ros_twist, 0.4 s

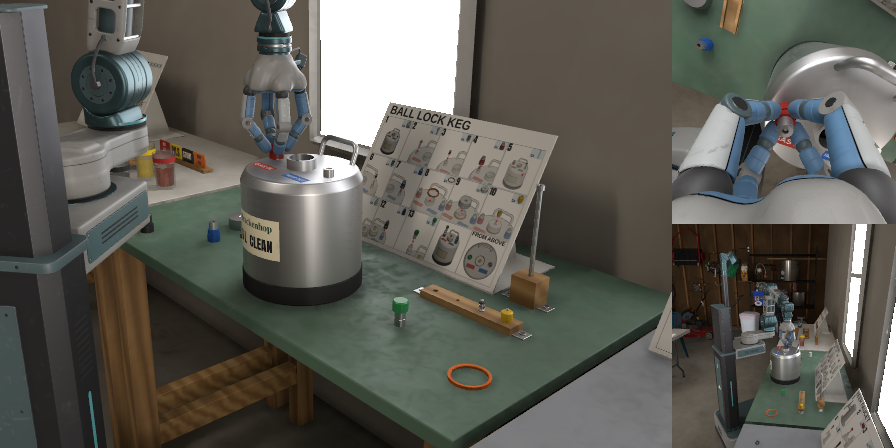R 206 -327 244, 0 1 -100, -87 -49 0, 17, tips 0 -17 157, 20 0 157, 0 19 157, -17 0 157. Base. Camera -1043 -642 554, 93 15 -34, 16 -99 1

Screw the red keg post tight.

twist: {linear: {x: -0.001, y: 0.000, z: -0.001}, angular: {x: 0.00, y: -0.01, z: -2.18}}
gripper: {position: 0.002}
thumb: {thumb_x: 0.000, thumb_y: 0.003, thumb_z: -0.003}
index: {index_x: 0.002, index_y: 0.000, index_z: 0.000}
middle: {middle_x: -0.003, middle_y: -0.001, middle_z: 0.000}
ring: {ring_x: 0.000, ring_y: 0.000, ring_z: 0.000}
cmd_vel: {linear: {x: 0.000, y: 0.000}, angular: {z: 0.000}}
